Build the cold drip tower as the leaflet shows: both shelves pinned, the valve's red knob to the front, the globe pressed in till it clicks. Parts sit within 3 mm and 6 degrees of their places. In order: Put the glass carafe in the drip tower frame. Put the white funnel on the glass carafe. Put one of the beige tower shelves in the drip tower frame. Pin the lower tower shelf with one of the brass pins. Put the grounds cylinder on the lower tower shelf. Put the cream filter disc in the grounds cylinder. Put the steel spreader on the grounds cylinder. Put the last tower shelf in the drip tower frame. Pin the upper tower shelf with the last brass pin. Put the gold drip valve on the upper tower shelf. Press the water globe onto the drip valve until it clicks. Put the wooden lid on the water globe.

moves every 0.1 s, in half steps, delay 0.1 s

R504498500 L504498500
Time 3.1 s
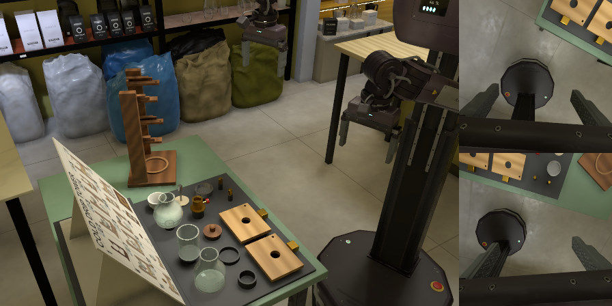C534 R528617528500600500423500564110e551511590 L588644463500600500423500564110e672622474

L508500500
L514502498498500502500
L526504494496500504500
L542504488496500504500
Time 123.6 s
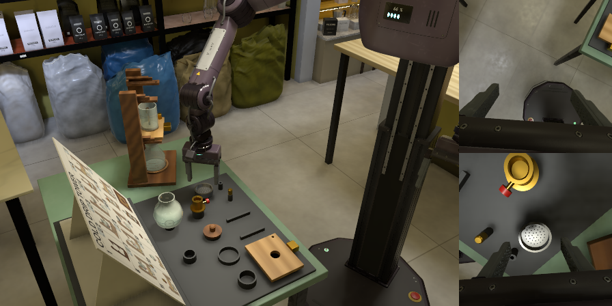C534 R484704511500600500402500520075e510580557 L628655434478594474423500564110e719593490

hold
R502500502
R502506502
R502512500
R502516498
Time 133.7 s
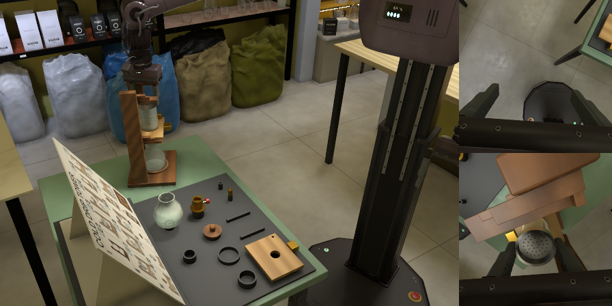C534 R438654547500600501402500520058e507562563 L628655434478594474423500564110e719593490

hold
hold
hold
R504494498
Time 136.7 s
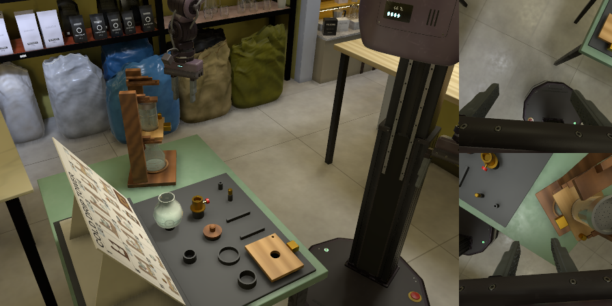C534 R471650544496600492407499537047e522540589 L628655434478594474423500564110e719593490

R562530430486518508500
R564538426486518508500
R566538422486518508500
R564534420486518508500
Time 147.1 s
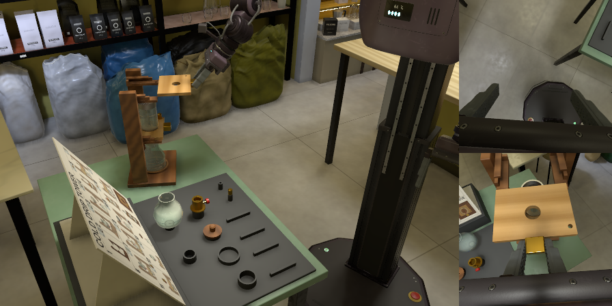C534 R476638550436577495492500600027e549533606 L628655434478594474423500564110e718592491

R492498498
R496496496
hold
hold
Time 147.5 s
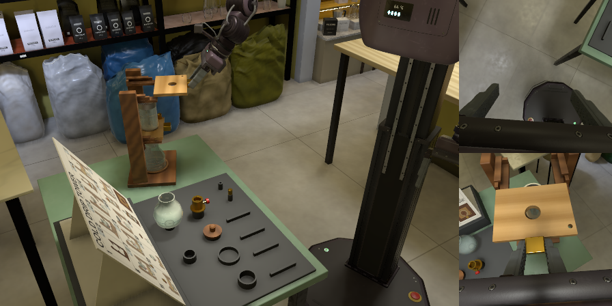C534 R474637550436577495492500600027e548534606 L628655434478594474423500564110e718592491

hold
hold
hold
R504498498
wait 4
R500498500500502500500
R500500500
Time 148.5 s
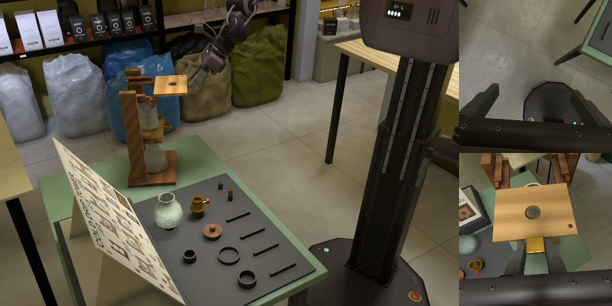C534 R474638549436577495492499600027e548534606 L628655434478594474423500564110e718592491

R498500498500502500500
R498500498500504500500
R498502496
R498502498500502500500
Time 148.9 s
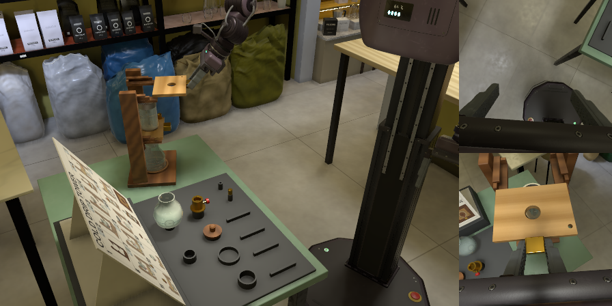C534 R473638549437577497494500600027e546535605 L628655434478594474423500564110e718592491

R496502498
R496500498
R498498500
R498498500
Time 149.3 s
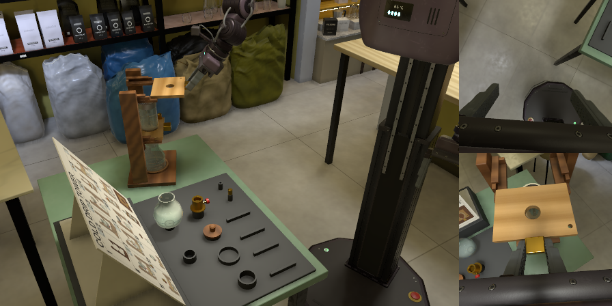C534 R472639549437578497495500600027e545536605 L628655434478594474423500564110e718592491

hold
R500498498
hold
hold
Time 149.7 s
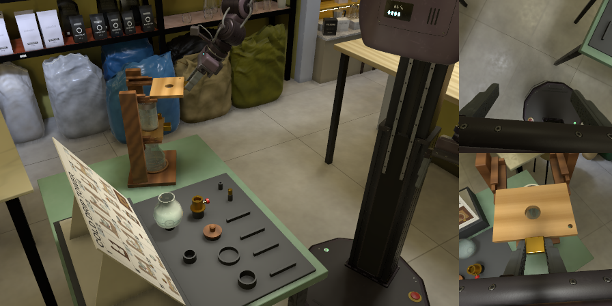C534 R471639549437578497495500600027e544536604 L628655434478594474423500564110e718592491

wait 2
R500498500
R496498500500498500500
R496498500
R498500500500498500500
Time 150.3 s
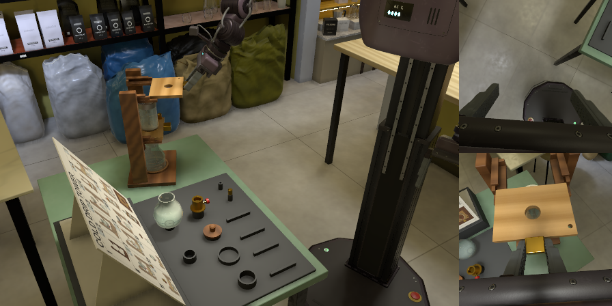C534 R470639549437578497494500600027e544536604 L628655434478594474423500564110e718592491

R496498502
R496498502500498500500
R494498500
R494498500
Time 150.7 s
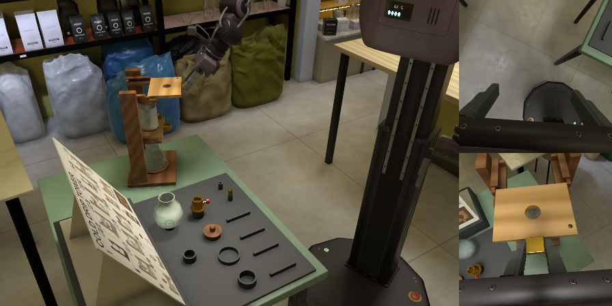C534 R469639549437578496493500600027e544536604 L628655434478594474423500564110e718592491

R496498502500498500500
R496496500
R492496500
R490498498500500502500
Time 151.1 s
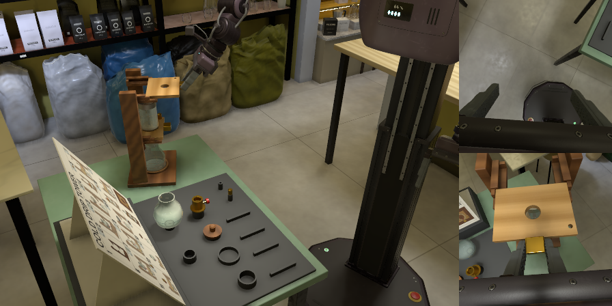C534 R468639550438578495492500600027e544536604 L628655434478594474423500564110e718592491

R492498498
R492496498
R492496498
R490498498
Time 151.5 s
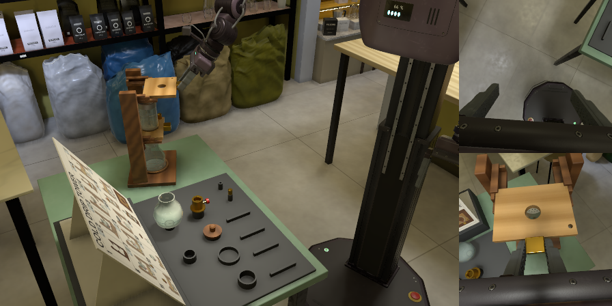C534 R465639549437578495492500600027e542537604 L628655434478594474423500564110e718592491

R490498498
R490498498500500502500
R490498498
R492496500
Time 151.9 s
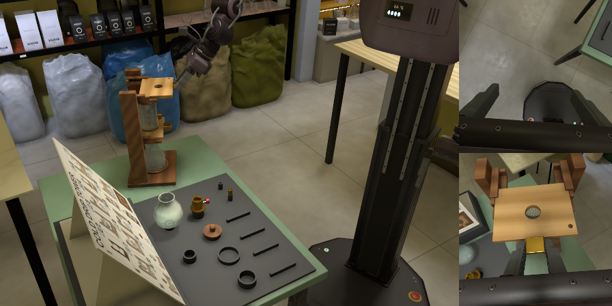C534 R462639549437577495492500600027e541538603 L628655434478594474423500564110e718592491

R492496500
R492496498
R490496498
R490496498
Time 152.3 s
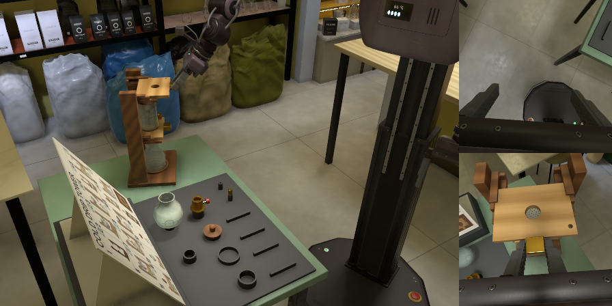C534 R460639549437577495492500600027e540538602 L628655434478594474423500564110e718592491

R490496498
R490498498
R492498500
R492498500
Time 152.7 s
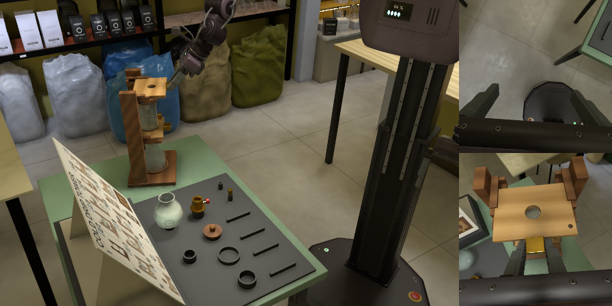C534 R457639548437577495492500600027e538539602 L628655434478594474423500564110e718592491

R492496500
R492496500
R492498500
R490498500
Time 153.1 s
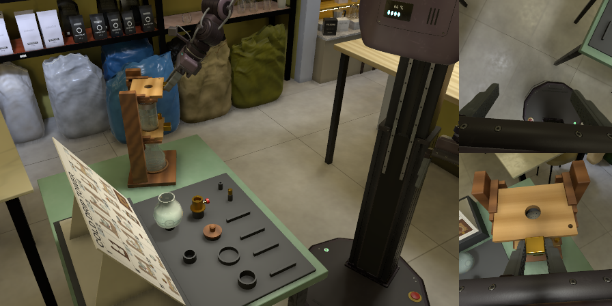C534 R455639548437577495492500600027e537539601 L628655434478594474423500564110e718592491

R490498500
R492496502
R496496502
R498496502
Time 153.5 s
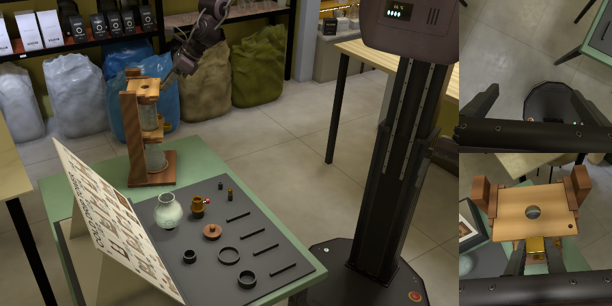C534 R452639548437577495491500600027e536540600 L628655434478594474423500564110e718592491

hold
hold
hold
R500496500
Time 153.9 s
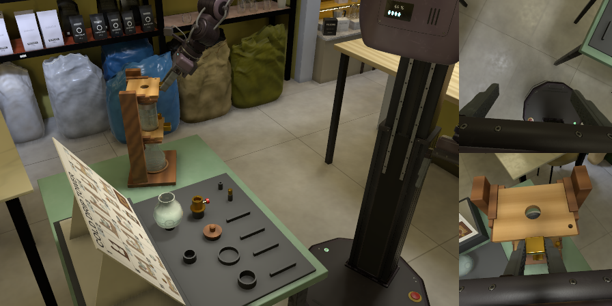C534 R452639548437578495491500600027e536540600 L628655434478594474423500564110e718592491

R502496500
R502498498
hold
hold
hold
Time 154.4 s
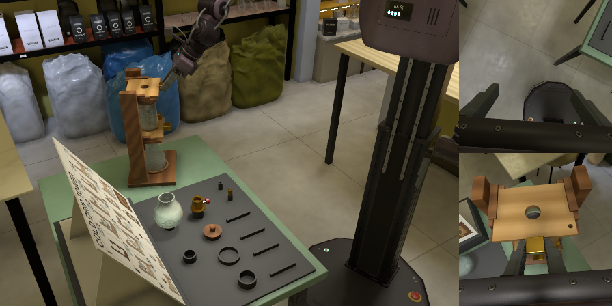C534 R452639548437577495492500600027e536540600 L628655434478594474423500564110e718592491

R502498498
R502500498500500500515
R502500498500500500513
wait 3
R504498500
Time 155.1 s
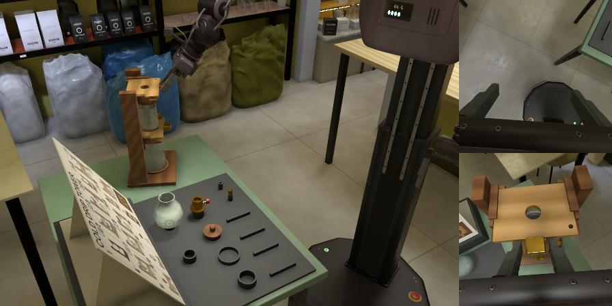C534 R452640548437577495492500600040e535540600 L628655434478594474423500564110e718592491

hold
R508496500
R514496500e510502506
R522494502
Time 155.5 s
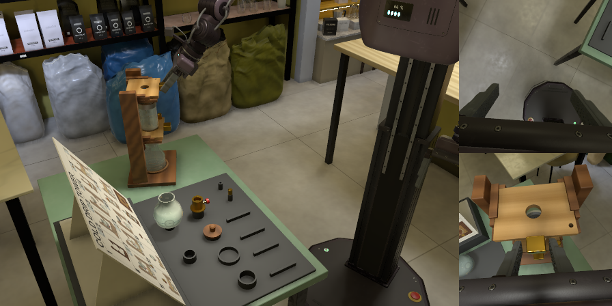C534 R453639548437577495492500600040e535540600 L628655434478594474423500564110e718592491

R530492502
R532490502
R530492500
R524496500
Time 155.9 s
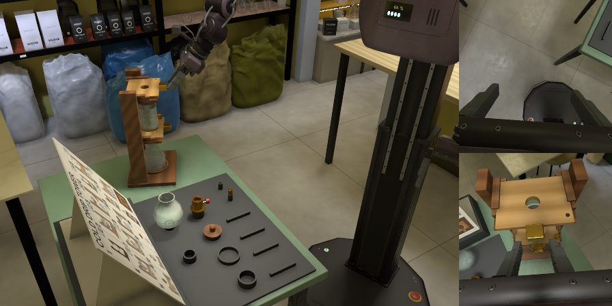C534 R459638548437577495492500600040e539539602 L628655434478594474423500564110e718593491

R516498502
R508498500
R504498500
hold
hold
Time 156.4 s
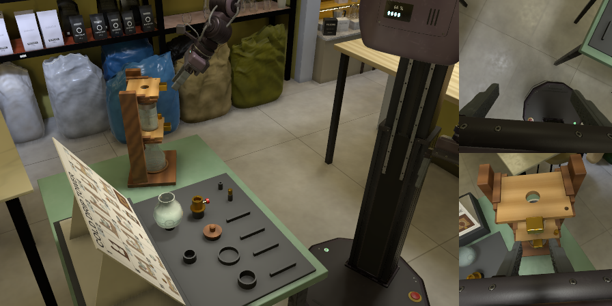C534 R461638548437577495492500600040e541538603 L628655434478594474423500564110e719593490

R506502498
R512508494
R520518486500498502500
R530526480500496502490
R540532476500494500500
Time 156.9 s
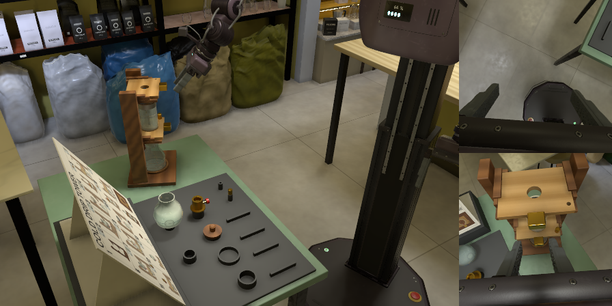C534 R463640547437577495491500600040e540538603 L628655434478594474423500564110e718593490

R548536474500494500500
R552540470498494502500
R552544468498494502500
R552548462500494502500
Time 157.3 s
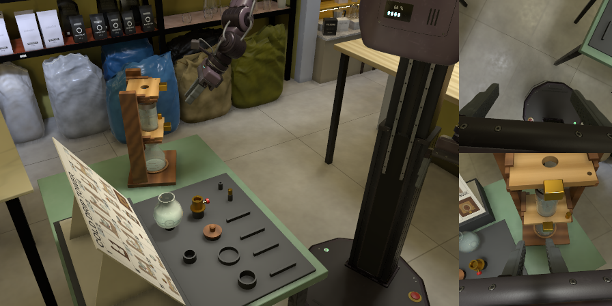C534 R473648542437577492487500599030e536539600 L628655434478594474423500564110e718593490

R554554458500494500500
R554558454500494500500
R552556452500494500500
R550560450500494500500
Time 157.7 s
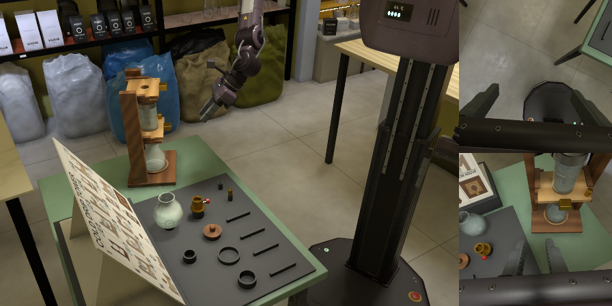C534 R484660533437577489483500598030e524546592 L628655434478594474423500564110e719593490

R548564450500494500500
R550566450500494500500e460572432
R552566450500494500500
R552562454500496500500
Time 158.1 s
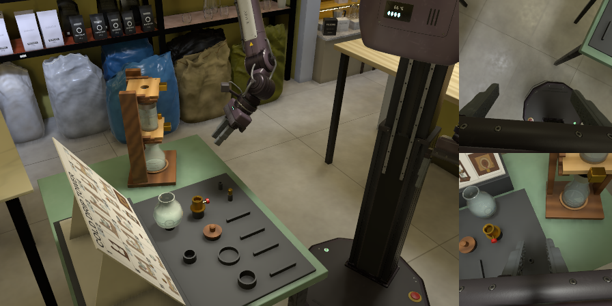C534 R494674522437577486478500598030e513559577 L628655434478594474423500564110e719593490

R548556454500496500500
R540554458500496500500
R528548460500496500500
R520544466
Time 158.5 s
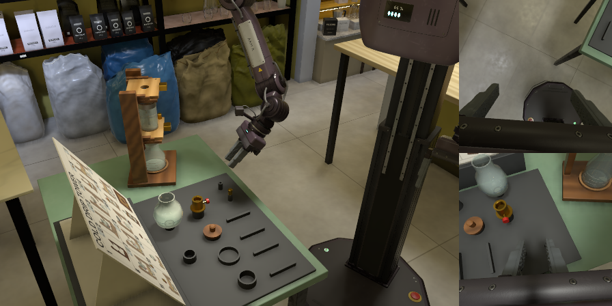C534 R505689511438577484475500597030e511577562 L628655434478594474423500564110e719593490

R512538474500498500500
R506530482
R504520488
R504512494
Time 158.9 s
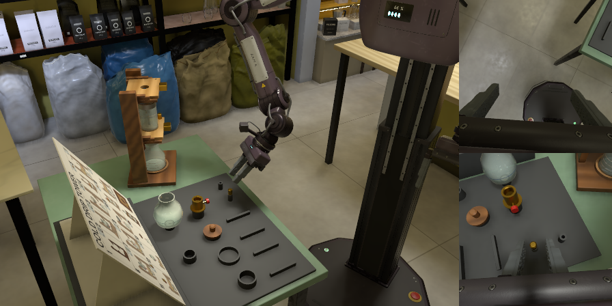C534 R507697505438577483474500596030e512583557 L628655434478594474423500564110e719593490

R502506496
hold
hold
hold
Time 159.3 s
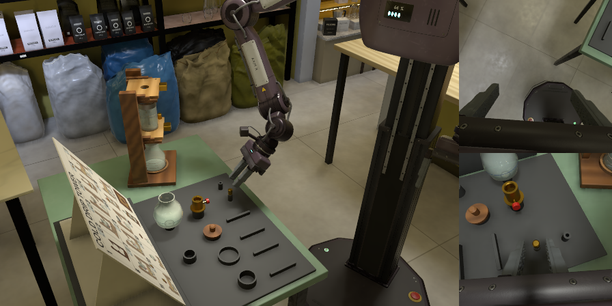C534 R507699504438577483474500596030e513584556 L628655434478594474423500564110e719592490

R502500500
R500504498
R498510498
R498514500
R498516500e500508488
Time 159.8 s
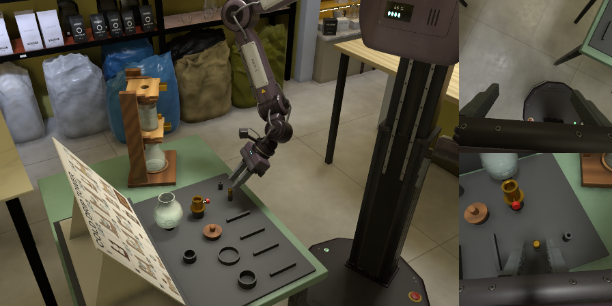C534 R506701504438577483474500596030e513585556 L628655434478594474423500564110e719593490

R498516500
R500516498
R500516500
R496514500
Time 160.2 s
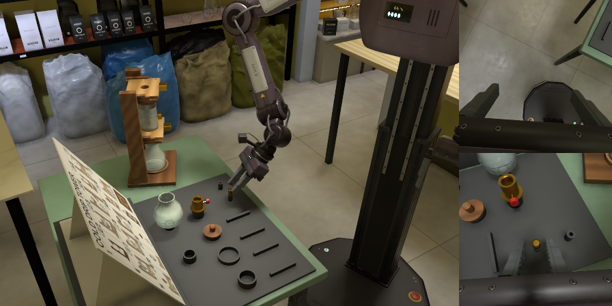C534 R506705504438577483473500596030e514588553 L628655434478594474423499564110e719593490

R496510498
R496508498
R496506500
R498504500
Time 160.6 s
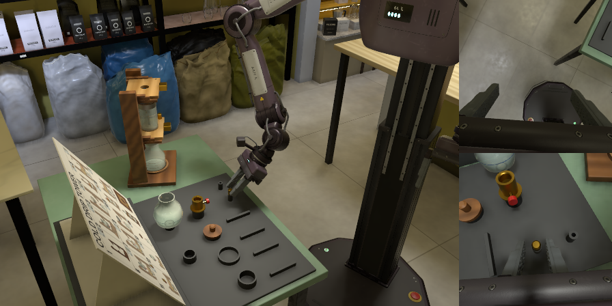C534 R504707503438577483474500596030e515589553 L628655434478594474423500564110e719593490

hold
hold
R500498500500500500470
hold
hold
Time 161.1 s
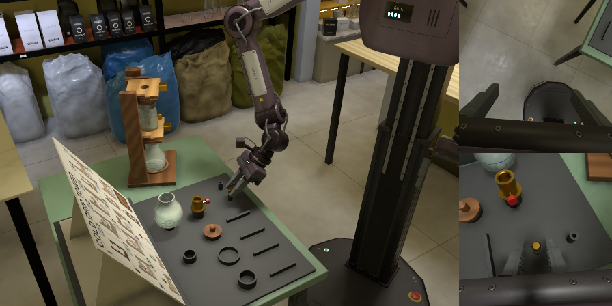C534 R504708503438577483473500596030e515589552 L628655434478594474423500564110e719593490

hold
hold
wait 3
R502496500
R502492500
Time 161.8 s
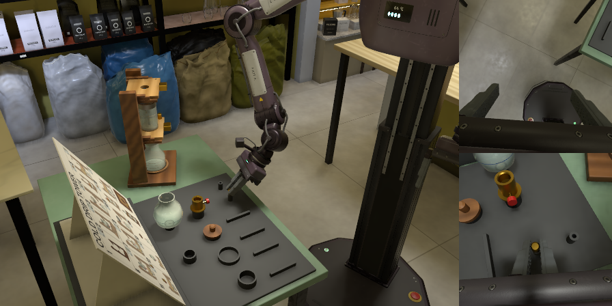C534 R504708503438577483473500596012e515589553 L628655434478594474423500564110e719593490

R502486500
R502482502
R502478502
R502474502
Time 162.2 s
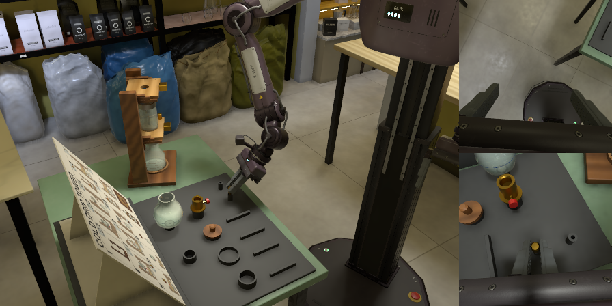C534 R504705503438577483473500596012e514587554 L628655434478594474423500564110e719593490

R496466506
R490456510
R484446522500502500500e486454530
R480438532500504500500
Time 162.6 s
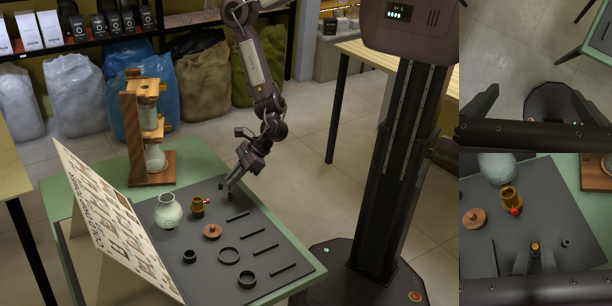C534 R503698505438577483473500596012e512582558 L628655434478594474423499564110e719593490

R476430540500504500500
R474424546500504502500
R472420546500504502500
R472418546500504500500
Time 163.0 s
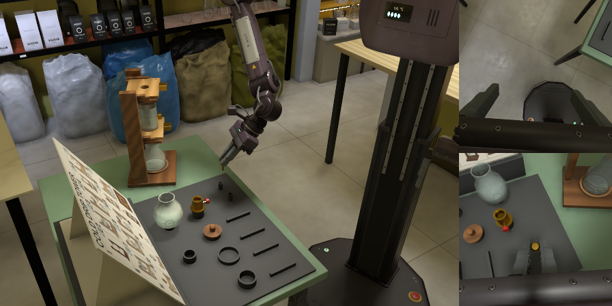C534 R497683513438577485476500597012e511569569 L628655434478594474423500564110e719593490

R470416546500504500500
R470414546500504502500
R470414544500506502500
R468418544
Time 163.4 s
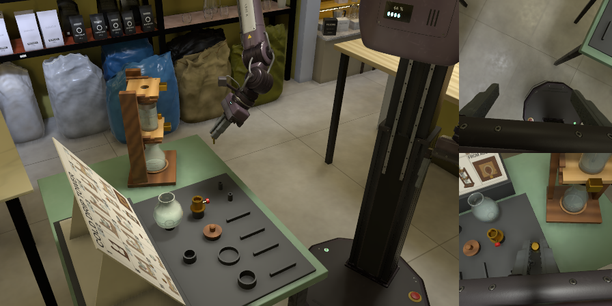C534 R490665523437577487479500598012e518552585 L628655434478594474423500564110e719593490

R468424548500504500500e566438556
R466428550500506500500
R464434552
R458440554500504500500
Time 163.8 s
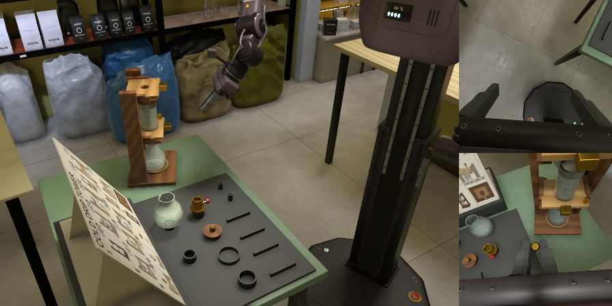C534 R483648533437577489483500599012e531538597 L628655434478594474423500564110e719593490

R454450556500504500500
R452460556500504500500
R450462552500504500500
R446462550500506500500
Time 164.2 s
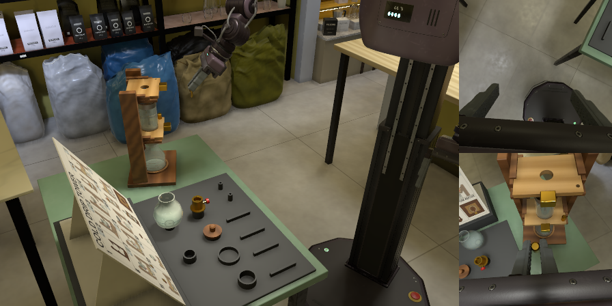C534 R473637546437577491486500599012e543530602 L628655434478594474423500564110e719593490

R448464550
R450466550500504502500
R454472542500504502500e510502504
R458478532
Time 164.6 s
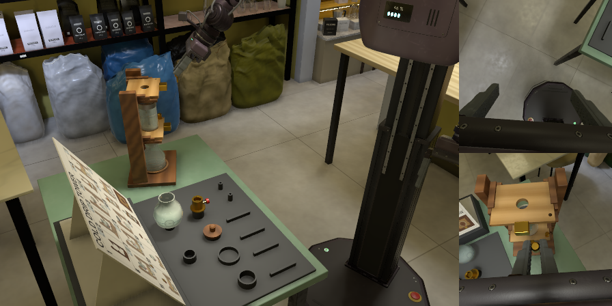C534 R461630557436577493489500599012e547527603 L628655434478594474423500564110e719593490

R462488520500502500500
R464496512
R466502504
R470504498
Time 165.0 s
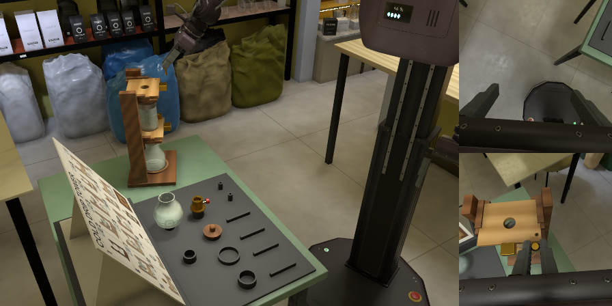C534 R452627562436577494491500600012e546529603 L628655434478594474423500564110e719593490

R476506496
R482504496
R488502498
R494500500
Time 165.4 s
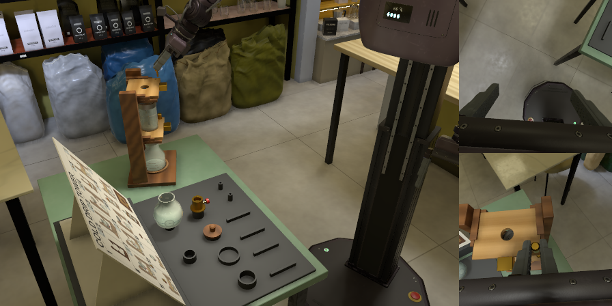C534 R445629562436577494491500600012e541531601 L628655434478594474423500564110e719593490

hold
hold
hold
R502498498
hold
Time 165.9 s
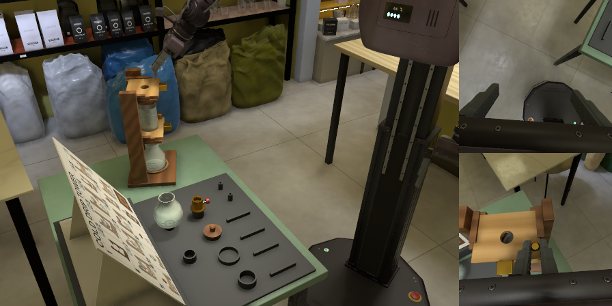C534 R444629562436577494491500600012e540532601 L628655434478594474423500564110e719593490

hold
R502500500
R502502498
R502502500
R502502500
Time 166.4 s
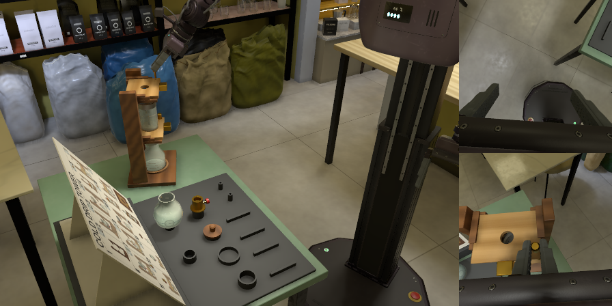C534 R444630561436577494491500600012e540532601 L628655434478594474423500564110e719593490

R504502500
R504502498
R502502498
R502502500
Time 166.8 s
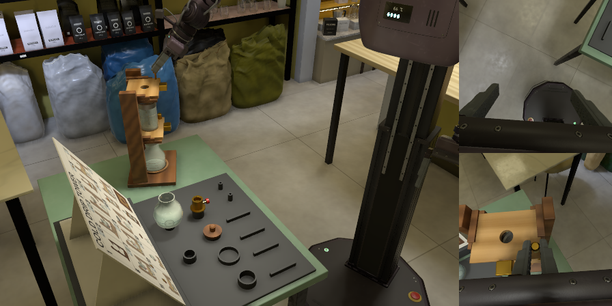C534 R444631561436577494491500600012e539532601 L628655434478594474423500564110e719593490

R502502500
R502504500
R502504498
R502504498
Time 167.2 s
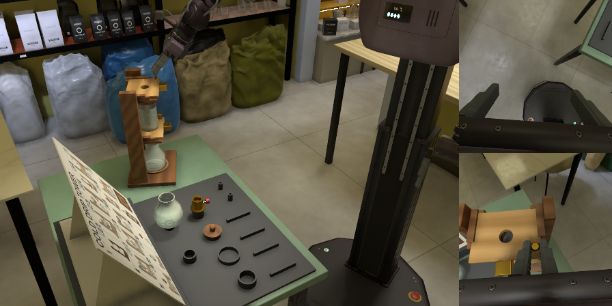C534 R444631561436577494491500600012e539533601 L628655434478594474423500564110e719593490

R504502500
R504502500
R504502500
R504504500
